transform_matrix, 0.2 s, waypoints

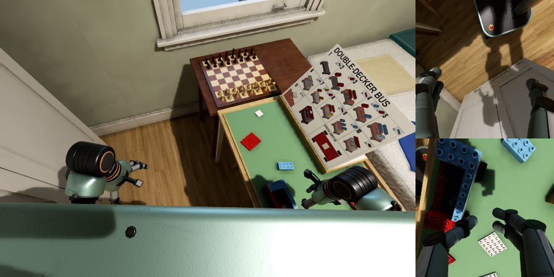R 248 -360 118, 5 -2 -100, 68 -73 4, 23, tips 0 -20 145, 12 20 147, -12 20 147. L 258 256 197, 0 0 -100, -93 36 0, 126, tips 0 75 145, 12 -74 147, -12 -74 147. Base. Camera 114 -1 817, 46 1 -89, 2 -100 0
right matrix: 0.733 0.679 0.045 0.248 0.680 -0.733 -0.017 -0.360 0.021 0.043 -0.999 0.118; gripper: 0.023; thumb: 0.000 -0.020 0.145; index: 0.012 0.020 0.147; middle: -0.012 0.020 0.147
left matrix: -0.362 -0.932 -0.003 0.258 -0.932 0.362 0.003 0.256 -0.001 0.004 -1.000 0.197; gripper: 0.126; thumb: 0.000 0.075 0.145; index: 0.012 -0.074 0.147; middle: -0.012 -0.074 0.147
base: 0.000 0.000 0.000

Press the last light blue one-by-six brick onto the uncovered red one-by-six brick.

right matrix: 0.524 0.850 0.056 0.252 0.851 -0.525 -0.002 -0.388 0.028 0.049 -0.998 0.116
left matrix: -0.362 -0.932 -0.003 0.258 -0.932 0.362 0.002 0.256 -0.001 0.003 -1.000 0.197
